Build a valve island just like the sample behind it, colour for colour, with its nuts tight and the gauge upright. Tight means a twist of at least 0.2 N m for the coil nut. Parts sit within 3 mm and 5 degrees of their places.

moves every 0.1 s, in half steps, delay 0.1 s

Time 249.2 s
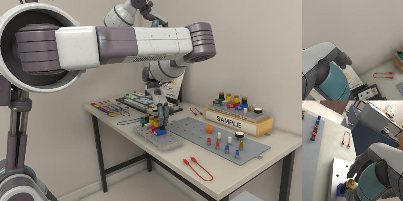C517 R506606514500600494527494404026t521535653i533581654m509581654e539511452 L514513589500600500421500438119t522514652i530370654m506370654e403525599

R500498498502380496500
R500498498502384498500e504434478
R500498498502386498500e515444455
R502498500504384498500
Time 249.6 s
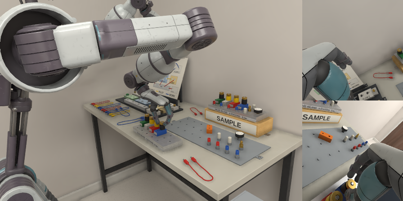C517 R506606514506600496594493468026t521535653i533581654m509581654e540496448 L514513589501600500421501438119t522514652i530370654m506370654e403524599

R500502496504382500500
R502496498504380502500
R500496498504380502500
R500498496504394502500e523478368
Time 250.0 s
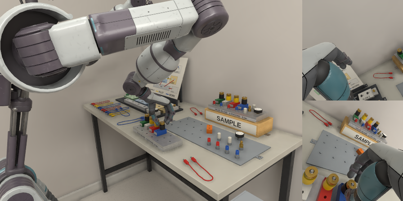C517 R507607514507600501591493541026t521535653i533581654m509581654e543488435 L514513589501600500421501438119t522514652i530370654m506370654e403525599

R500498496502416504500e522518364
R502498496502448504500e515530401
hold
hold
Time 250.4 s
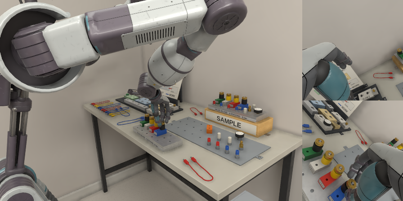C517 R507606513504600505550494587026t521535653i533581654m509581654e547487411 L514513588501600500421501438119t522514652i530370654m506370654e403525599

hold
hold
hold
R500502500t500502500i500499500m500498500e501512492
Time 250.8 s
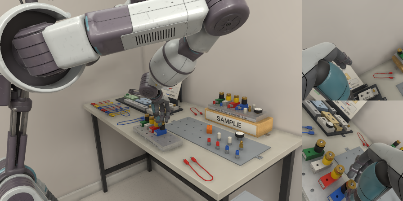C517 R506606514504600505550494587026t521535653i533581654m509581654e547488410 L514513589501600500421501438119t522514652i530370654m506370654e403525599

R500502502502504500500t500505500i500495500m500496500e503526490
R500502502502520500500i500492500m501496500e507552489
R498502500500540500500t500499500i500496500m501496500e508576501
R500500500500570500500i500496500m500495500
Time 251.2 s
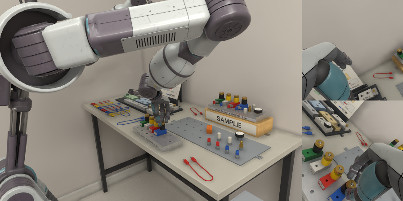C517 R506606514504600506558493581018t521538653i534576654m509578654e549498409 L514513589500600500421500438119t522514652i530370654m506370654e403525599

R500500502500594500500t501504499i500499500m500499500
R498502502498604498500t501514497i499494498m499496498e486556617
R496502502498606496500t502522494i498491497m499493496e479544626
R498502504498608496500t503523493i498489496m499492496e472538620
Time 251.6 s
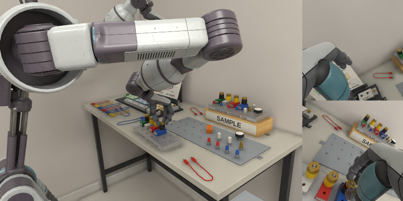C517 R507606514505600503593495536017t521538653i534575655m509575654e548508422 L514513589500600500421501438119t522514652i530370654m506370654e403525599

R500502504496612498500t504523493i498488496m500492497e465492627
R502502504496616498500e457446627
R502500504496618498500e458440609
R502500502496618498500t505522493e465456577
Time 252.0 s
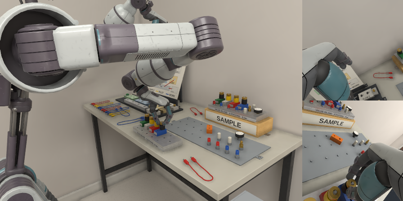C517 R506607514505600499591495458013t520540653i534574654m509573653e541507446 L514513589500600500421501438119t522514652i530370654m506370654e403525599

R504502502496618500500e483492541
R506500502498618500500
R506502500498616500500
R506500498498616500500e515540461
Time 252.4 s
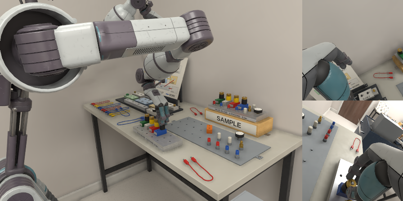C517 R506607514502600494516494402013t520540653i534575654m509574653e539507454 L514513589500600500421500438119t522514652i530370654m506370654e403525599

R506500498498618502500
R504502498500618502500e527526426
R504502496500618502500
R504502496500616502500
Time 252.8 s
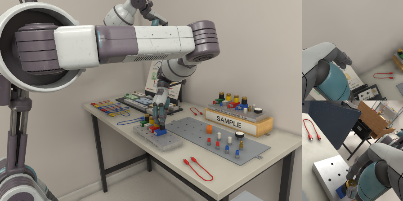C517 R506607515497600494445494417013t519540653i534574654m509574654e542511444 L514513589501600500421501438119t522514652i530370654m506370654e403525599

R504502494502616502500e529528374
R502502494502612502500t508522493m499491496
R502500496502604502500
R500500496502594502500t513521493
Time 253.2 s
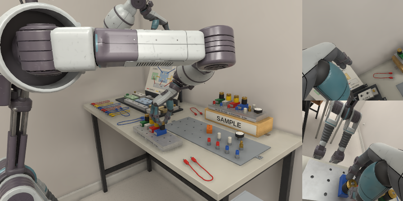C517 R507607514494600499400494493012t514541652i534574654m509574653e548516416 L514513589501600500421501438119t522514652i530370654m506370654e403525599

R500500494502588502500
R500500494504582502500t515521494i497488496
R498500494504576500500e499470424
R498500496504570500500
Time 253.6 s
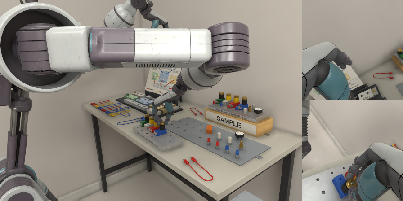C517 R507607514494600502412494546012t517541652i535575654m508573653e549514401 L514513589501600500421501438119t522514652i530370654m506370654e403525599

R498502498502564502500
R496502498502546502500t513522493
hold
R500500500502506500500t506523492
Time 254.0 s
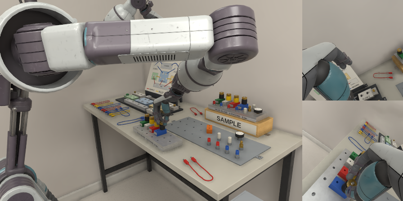C517 R507607514496600505439493579013t523540653i534574654m508574653e549505393 L514513589500600500421501438119t522514652i530370654m506370654e403525599

R500500500
hold
hold
hold
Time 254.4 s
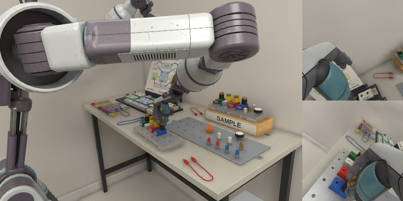C517 R507607514496600506441493580013t523540653i534573654m508574653e549505392 L514513589501600500421501438119t522514652i530370654m506370654e403525599

hold
R500500502
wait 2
Rt503516495i498492497m500494497
Rt501505499i499498499m500498499
Rt500499500i500501500m500501500
hold
Ri500501500m500501500
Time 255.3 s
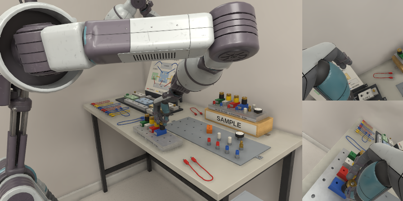C517 R507607514496600506441493581017t522538653i534575654m508575654e549505393 L514513589501600500421501438119t522514652i530370654m506370654e403525599

Rt501500500m500501500
Rt501498500i500503500m500504500
Rt500496500i500506500m500505501
Rt499496500i500506500
Rt499498500
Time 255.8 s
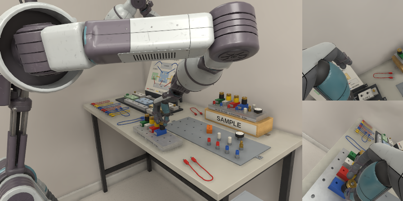C517 R507607514496600506441493581024t523535653i534580654m508580654e549505393 L514513589500600500421501438119t522514652i530370654m506370654e403525599

Ri500501500m501502500
R500500500m501502500
R500496500m501502500
R500486500
R500476500t499501500
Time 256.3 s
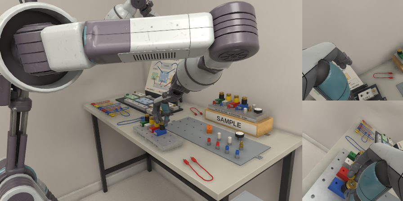C517 R507605514496600506442493581028t522534654i534582654m510582654e549504392 L514513589500600500421501438119t522514652i530370654m506370654e403525599

R504468498500494500500
R516470493500486498500
R537484481500468498500m499499500
R556496472500448500500
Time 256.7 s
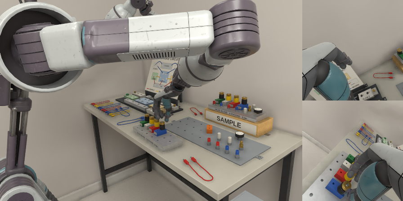C517 R510600512497600506432493573027t521534653i534582654m509582654e548505389 L513513589501600500421501438119t522514652i530370654m506370654e403525599

R576502465500430500500
R587502460500420498500e504526532
R595502455500412498500e506512552
R599502453500404500500e505508566
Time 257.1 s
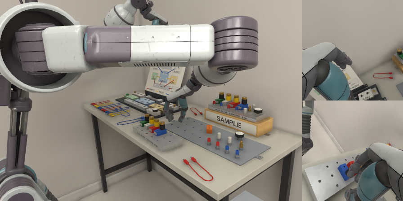C517 R528600503495600506404493525027t521534653i534582654m509581654e549512393 L514513589500600500421501438119t522514652i530370654m506370654e403525599

R603510451500402500500e503506576
R605524450500402498500e502506580
R597544453500408498500e499512576
R585554460498418498500
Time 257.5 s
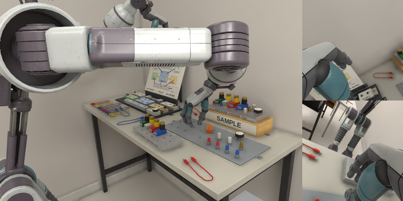C517 R547603494491599505407493464027t521534653i534582654m509581654e549513404 L514513589500600500421501438119t522514652i530370654m506370654e403525599

R564550469498438496500
R541534479498460496500
R521518488498480496500
hold
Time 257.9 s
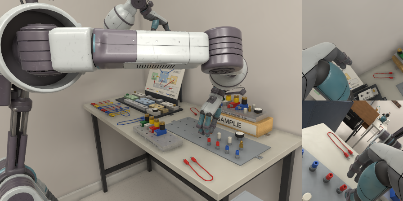C517 R559612488489599502428494431027t521534653i534582654m509581654e548517414 L514513589500600500421501438119t522514652i530370654m506370654e403525599

hold
hold
hold
R500510500t500504500i499497500m500498500
